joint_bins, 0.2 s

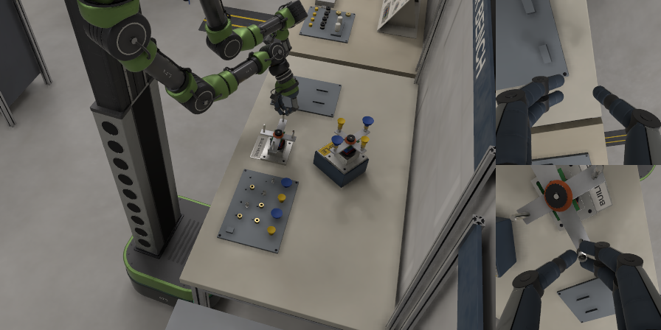R joints -64 26 65 -40 -85 -98, 386 250 151, 0 0 -100, -96 28 0, 3, tips 0 -10 145, 12 10 147, -12 9 147. L joints 59 8 86 -40 -105 -78, 237 609 121, -1 0 -100, -97 22 1, 36, tips 0 27 145, 12 -26 147, -12 -26 146. Torso joints 841. Base. Camera 709 -1020 1374, -22 61 -76, 94 35 1

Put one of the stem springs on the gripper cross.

128 129 121 128 133 132 1 128 128 128 128 128 128 128 128 128 128 128 128 128 128 128 72 128 128 128 128 128 128 128 128 128 128 128 128 128
